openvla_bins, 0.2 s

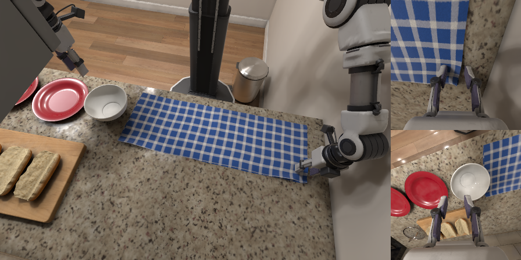R -360 -190 581, -2 45 89, 89 42 -19, 37. L 365 131 630, -6 44 89, 97 24 -5, 38. Camera 632, 1 -45 -89

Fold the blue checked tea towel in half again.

128 128 128 128 128 128 98 124 127 128 129 125 130 72
